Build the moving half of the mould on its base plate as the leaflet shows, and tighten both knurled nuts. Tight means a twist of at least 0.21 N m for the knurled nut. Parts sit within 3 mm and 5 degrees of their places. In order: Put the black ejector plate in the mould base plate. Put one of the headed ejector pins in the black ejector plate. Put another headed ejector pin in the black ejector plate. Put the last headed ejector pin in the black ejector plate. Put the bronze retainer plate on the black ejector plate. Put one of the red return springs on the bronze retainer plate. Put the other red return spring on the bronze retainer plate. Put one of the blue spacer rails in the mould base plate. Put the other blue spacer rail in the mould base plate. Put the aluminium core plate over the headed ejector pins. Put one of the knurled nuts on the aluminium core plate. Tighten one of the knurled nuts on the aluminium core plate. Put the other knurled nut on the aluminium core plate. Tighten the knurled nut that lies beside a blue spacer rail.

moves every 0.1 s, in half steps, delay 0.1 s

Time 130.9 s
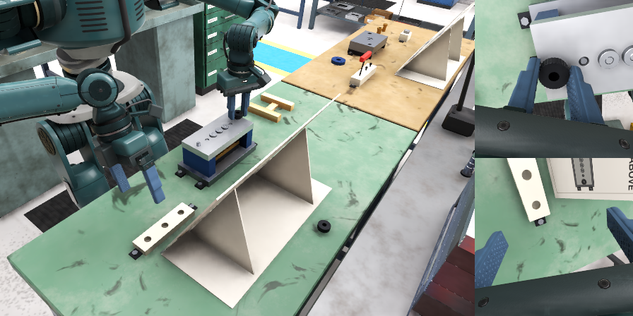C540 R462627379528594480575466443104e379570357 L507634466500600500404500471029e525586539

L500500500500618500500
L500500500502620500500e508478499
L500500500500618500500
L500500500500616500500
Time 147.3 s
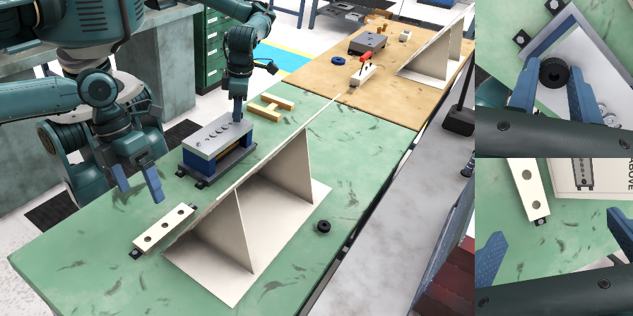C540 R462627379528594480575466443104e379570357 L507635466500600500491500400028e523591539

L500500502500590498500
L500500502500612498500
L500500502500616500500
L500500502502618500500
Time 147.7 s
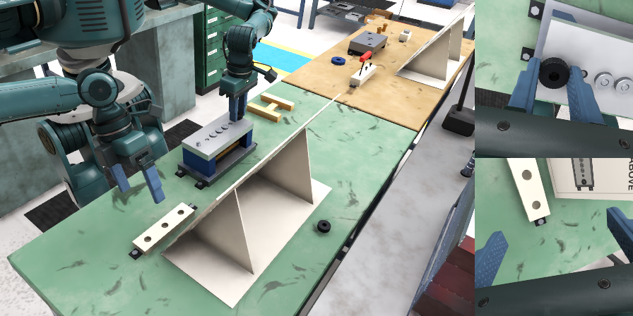C540 R462627379528594480575466443104e379570357 L507635466500600499426500433028e524588539

L500500502502616500500
L500500500500614500500
L500500500500614500500
L500500500500614500500e508478499
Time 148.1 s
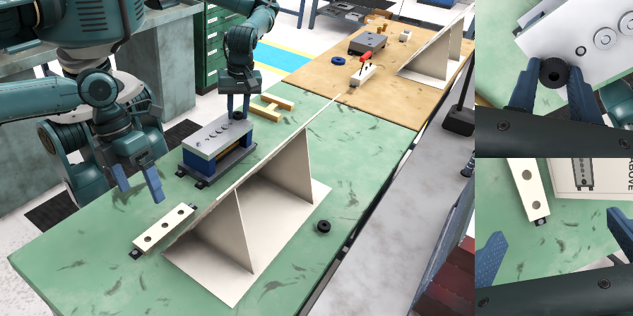C540 R462627379528594480575466443104e379570357 L507635466500600500401500512028e525585539

L500500500500614500500
L500500500500616500500
L500500500500616498500
L500500500500614498500
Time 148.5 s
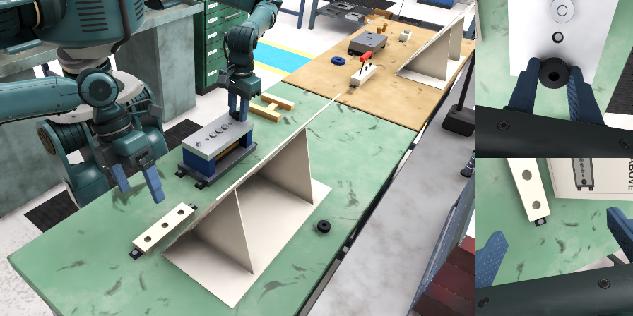C540 R462627379528594480575466443104e380570357 L507635466500600500444500583028e527581539

L500500500500614500500
L500500500500614500500
L500500500500614500500
L500500500500614500500
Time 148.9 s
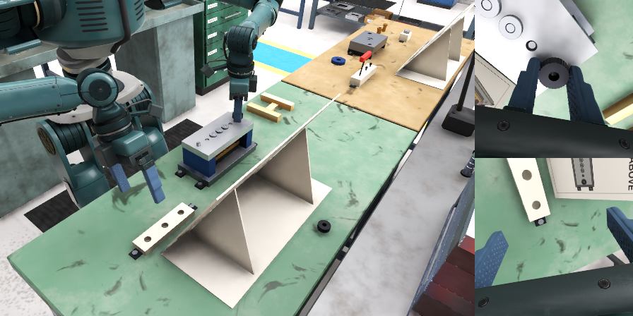C540 R462627379528594480575466443104e379570357 L507635466500600500524500597028e527578538

L500500500500616500500
L500500502500614500500
L500500502500614500500
L500500502500616500500e504480499
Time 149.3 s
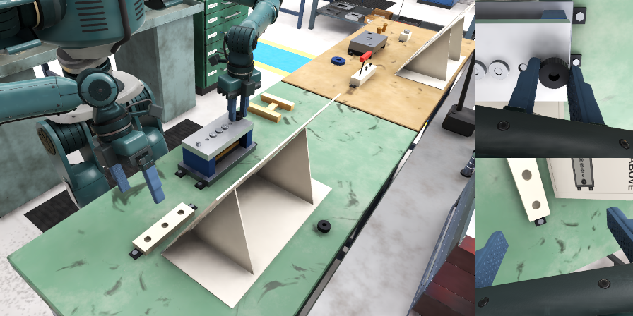C540 R462627379528594480575466443104e379570357 L507635466500600500589500545028e528576538

L500500500500608500500
L500500502500566498500
L500500502500524498500
hold
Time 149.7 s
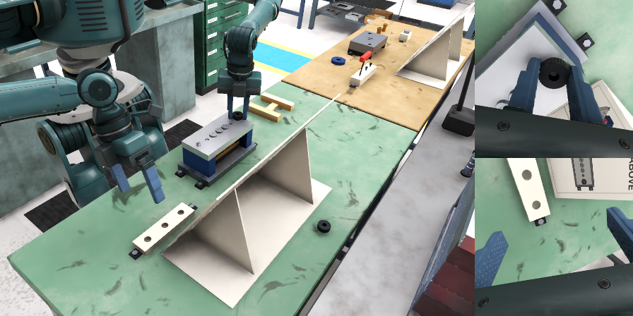C540 R462627379528594480575466443104e379570357 L507635466500600500600500495028e529573538

hold
L500500500500500500515
L500500500500500500509
hold
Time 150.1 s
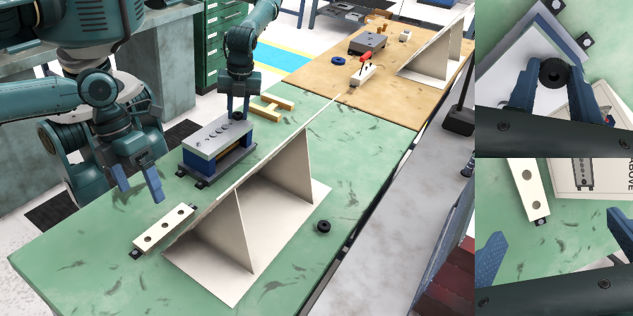C540 R462627379528594480575466443104e379570357 L507635466500600500600500495037e528573538

hold
L500498500500492500500
L500498500500454500500
L500500500500412500500
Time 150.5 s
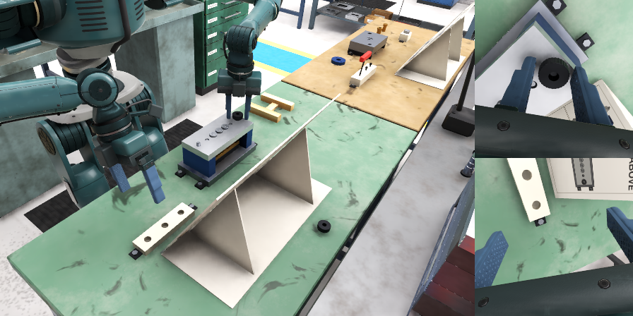C540 R462627379528594480575466443104e379570357 L507635466500600500600500509037e528574538

L500502500500392500500
L500500500500390500500
L500500500500390502500
L500500500500388502500
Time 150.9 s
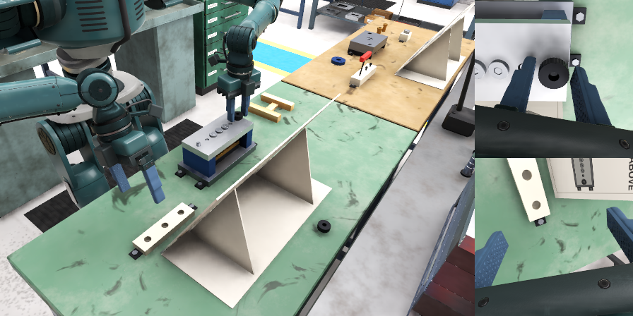C540 R462627379528594480575466443104e379570357 L507635466500600500562500578037e528577538

L500500502500388500500
L500500500500390500500
L500502500500390500500
L502500500500388500500
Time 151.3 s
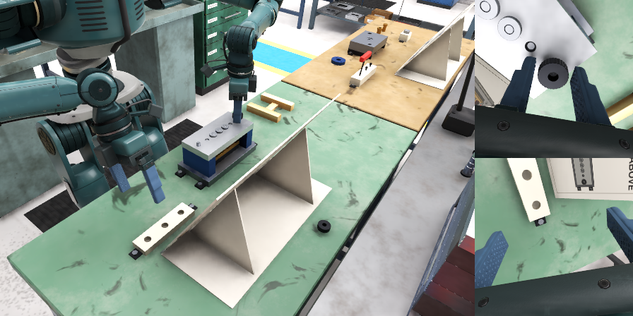C540 R462627379528594480575466443104e379570357 L507635466500600500484500599037e527580539

L500500500500388500500e498508502
L500500500500390500500
L500500500500390500500
L500500500500388500500
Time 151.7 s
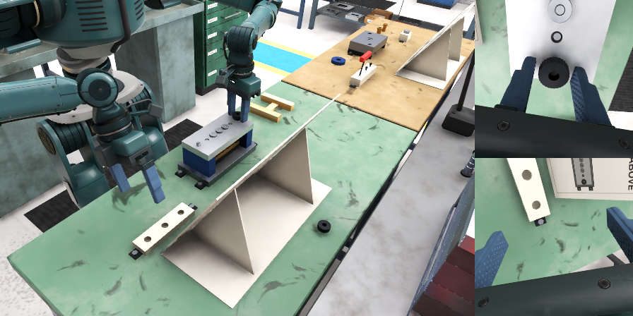C540 R462627379528594480575466443104e379570357 L507635466500600500417500555037e526582539

L500500500500388500500
L500500500500390500500
L500500500500390500500
L498500500500390500500
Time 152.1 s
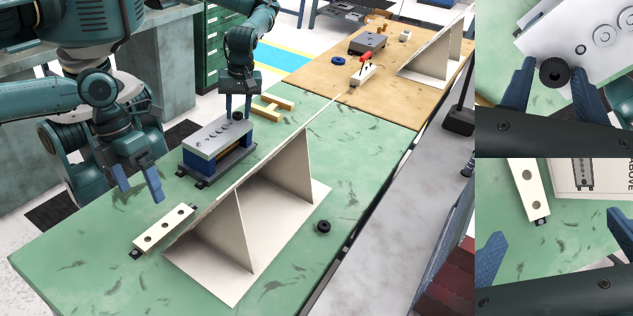C540 R462627379528594480575466443104e379570357 L507635466500600500403500476037e525586539

L500500500500388500500
L500500500500388500500
L500502502500390500500
L500500500500396498478e496510499
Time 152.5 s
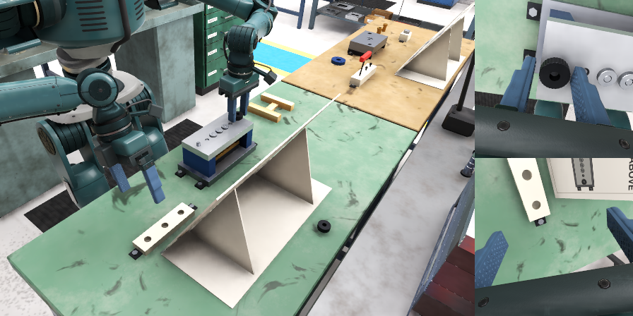C540 R462627379528594480575466443104e379570357 L507635466500600500452500412037e523589539

L500500500500434498500
L500500500500476500500
hold
L500500502500508500500
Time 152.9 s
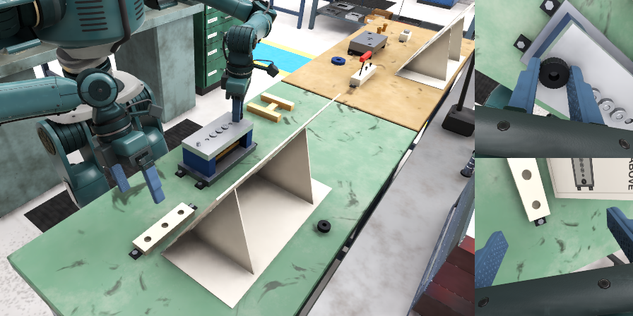C540 R462627379528594480575466443104e379570357 L507635466500600500480500402028e523590539

L500500502500546500500
L500500502500586500500
L500500502500606500500
L500500502502610500500
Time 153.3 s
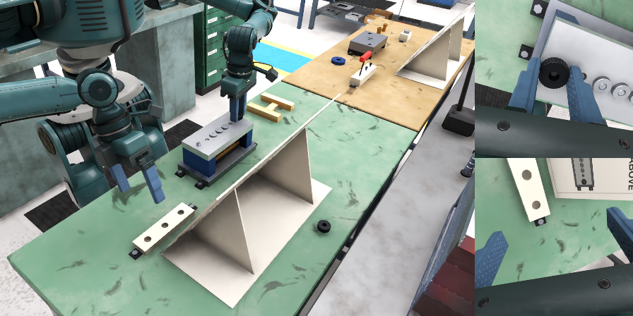C540 R462627379528594480575466443104e379570357 L507635466500600500434500425028e524588539

L500500502502610500500
L500500500500608500500
L500500500500608500500
L500500500500608500500
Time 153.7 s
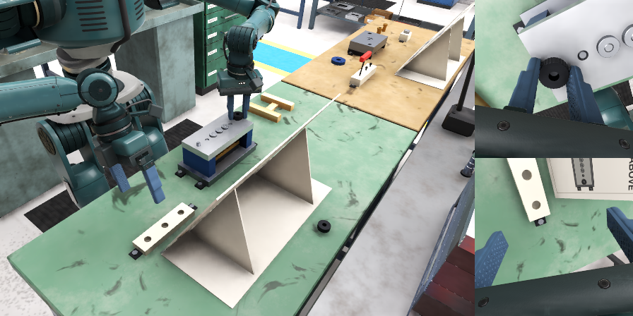C540 R462627379528594480575466443104e379570357 L507635466500600500400500496028e525585539

L500500500500608500500
L500500500500608500500
L500500500500608500500
L500500500500608500500
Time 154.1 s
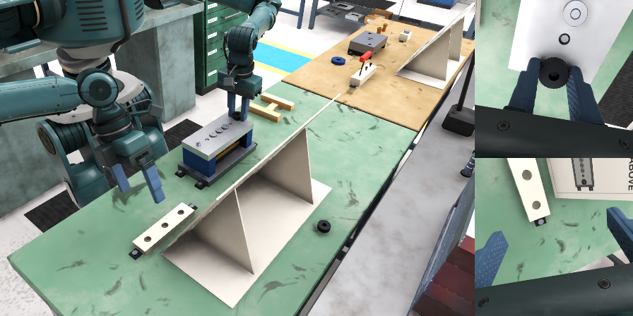C540 R462627379528594480575466443104e379570357 L507635466500600500427500569028e526582539

L500500500500610500500
L500500500500606500500
L500500500500584500500e506484501
L500500500500564500500
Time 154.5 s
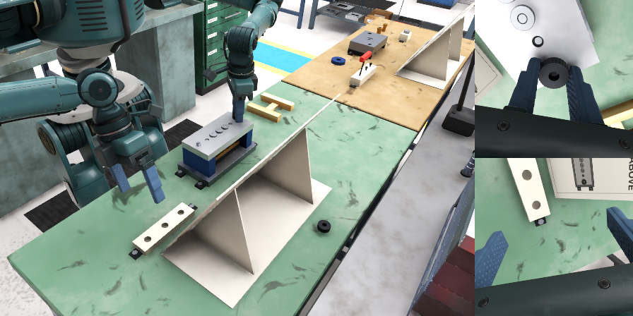C540 R462627379528594480575466443104e379570357 L507635466500600500493500600028e527579538

L500500500500554500500
L500500500500552500500
L500500500500552500500
L500500500500552500500
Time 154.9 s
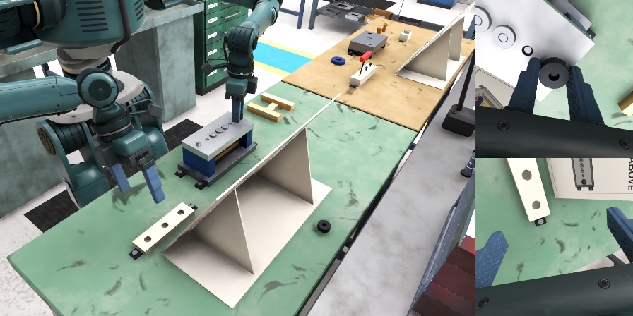C540 R462627379528594480575466443104e379570357 L507635466500600500532500595028e528578538

L500500500500552500500
L500500502500554500500
L500500502500556500500
L500500502500554500500
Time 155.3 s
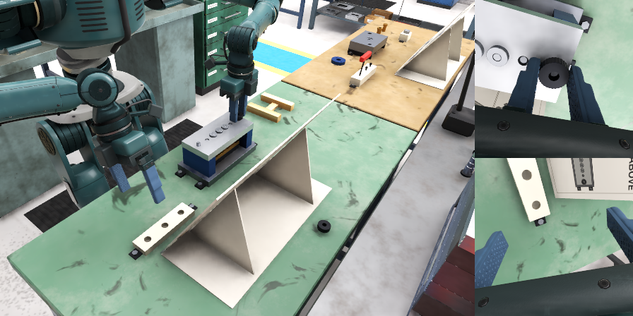C540 R462627379528594480575466443104e379570357 L507635466500600500565500576029e528577538

L500500500500554500500
L502500500500550500500
L502500500500532500500
hold
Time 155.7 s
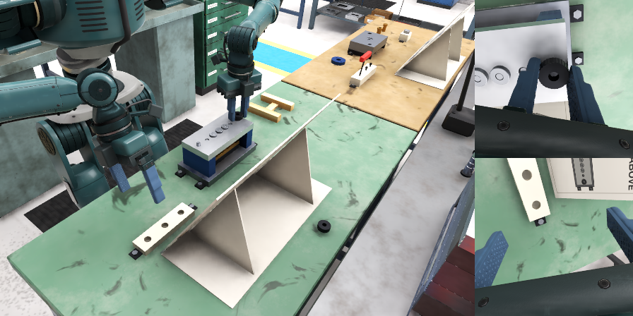C540 R462627379528594480575466443104e379570357 L507635466499600500586501551028e528576538

hold
L500500502500502498514
L500500502500502498509
hold
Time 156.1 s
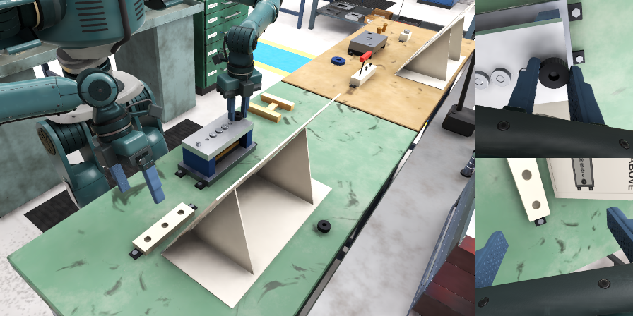C540 R462627379528594480575466443104e379570357 L507635466500600500587500550037e528576538

hold
L500496498
L500484498
L500468500
